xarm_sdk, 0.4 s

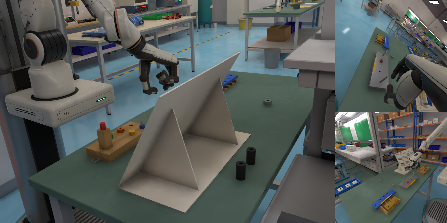R 422 179 113, 2 4 -100, 31 95 5, 11, tips 25 43 154, 25 90 157, 9 62 105, -14 57 94, -30 55 85. Base. Camera 1080 -646 465, -57 73 -37, 81 59 -7
arm.set_servo_cartesian([422.2, 179.0, 112.8, 177.2, 0.5, 161.6])
arm.set_gripper_position(69)
arm.move_thumb(24.6, 43.5, 154.5)
arm.move_index(24.6, 90.0, 156.6)
arm.move_middle(8.8, 61.7, 104.8)
arm.move_ring(-13.9, 57.1, 93.8)
arm.move_little(-30.2, 55.1, 84.6)
base.move(0.0, 0.0, 0.0)

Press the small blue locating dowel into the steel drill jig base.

arm.set_servo_cartesian([429.8, 87.0, 93.4, 179.5, 0.2, 168.3])
arm.set_gripper_position(71)
arm.move_thumb(24.5, 43.5, 154.5)
arm.move_index(25.2, 89.9, 156.8)
arm.move_middle(8.6, 62.0, 105.3)
arm.move_ring(-14.0, 57.2, 93.5)
arm.move_little(-29.9, 55.5, 84.7)
base.move(0.0, -0.2, 0.0)
